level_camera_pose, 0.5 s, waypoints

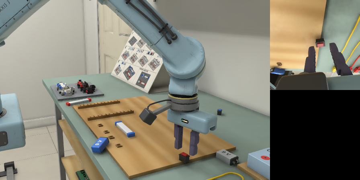R 105 286 567, 0 100 0, 68 0 -74, 30. Base. Camera 333, 0 27 96, 100 0 0
R526571392500600500568500426030 B500500500

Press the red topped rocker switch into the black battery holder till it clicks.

R527575392500600500564500424030
